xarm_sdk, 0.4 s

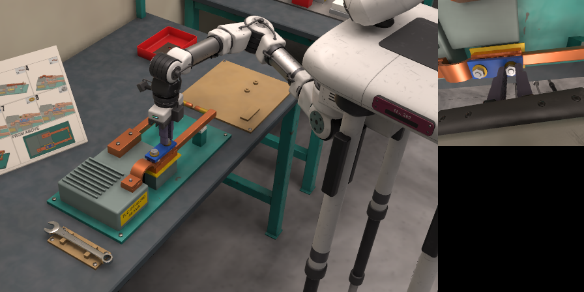R 582 276 991, 0 0 -100, 30 -95 0, 16. Base. Camera -383 1175 2044, 51 -59 -63, -73 -68 5
arm.set_servo_cartesian([582.0, 275.8, 991.1, -179.8, 0.2, 17.4])
arm.set_gripper_position(125)
base.move(0.0, 0.0, 0.0)

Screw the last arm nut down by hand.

arm.set_servo_cartesian([582.7, 276.3, 991.2, -179.8, 0.3, -38.4])
arm.set_gripper_position(1)
base.move(0.1, 0.0, 0.0)
